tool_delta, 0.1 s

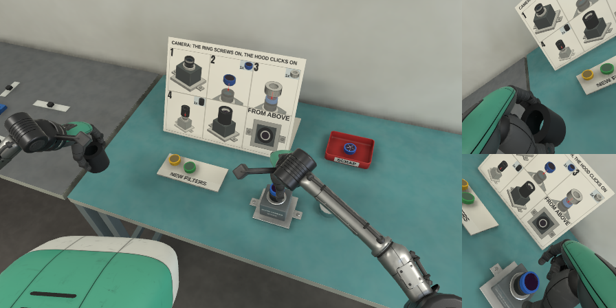R 72 716 500, 0 100 0, 1 0 100, 43, tips 15 7 124, 15 87 126, 6 43 74, -10 40 66, -21 39 60. L -392 664 569, 0 100 0, -18 0 -98, 49, tips 15 -13 124, 23 -78 126, 6 -77 126, -10 -43 56, -22 -42 51. Camera 1636, -5 77 64, 100 6 0

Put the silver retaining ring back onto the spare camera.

R483500479t500500500i500500500m500500500r500500500l499500500 L500500500500500500485t504458487i498523495m500519494r500501500l500500500
